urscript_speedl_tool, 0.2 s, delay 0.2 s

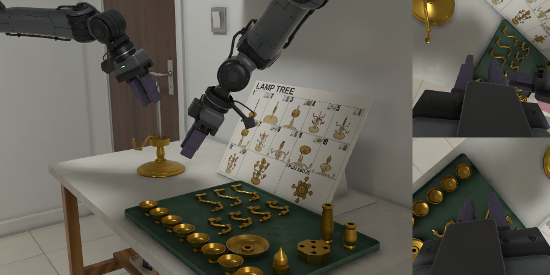R -49 293 1051, -52 84 15, -3 -19 98, 27. L -148 199 1202, 45 89 9, 76 -33 -56, 28. Base. Camera 450, -1 25 97, 100 2 0

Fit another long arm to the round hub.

speedl(in_tool([-0.061, -0.034, 0.025, 0.27, -0.35, -0.38]), a=5) # right
rq_move(183) # right
speedl(in_tool([-0.005, 0.014, -0.011, -0.03, 0.01, -0.01]), a=5) # left
rq_move(168) # left
set_base([0.000, 0.000, 0.00])
